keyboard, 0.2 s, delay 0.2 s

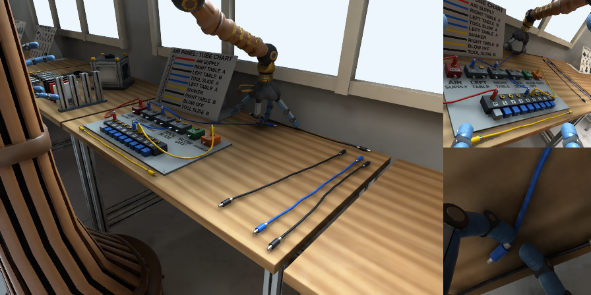R 176 491 1249, 0 100 -1, 51 0 86, 16, tips 0 -18 163, 146 0 157, 0 18 163, -146 0 158. L -663 261 1173, 98 -1 19, 5 -95 -32, 195, tips 0 110 179, 110 0 179, 0 -109 179, -109 0 179. Camera 505, 0 44 90, 100 0 0

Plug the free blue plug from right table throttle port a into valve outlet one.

R> f3
